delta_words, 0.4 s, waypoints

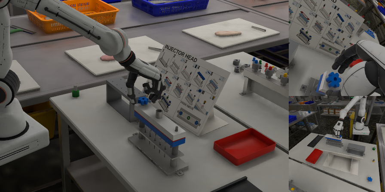R 25 766 1449, 0 100 -1, 92 0 39, 58, tips 21 27 177, 34 106 178, 9 106 178, -14 57 94, -30 56 85. Base. Camera 1811, 2 46 89, 100 -4 0

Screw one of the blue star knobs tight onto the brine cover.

R away 1 tipaway 1 ccw 25 open 1t500499500i500500500m500500500r500500500l500500500 B500500500
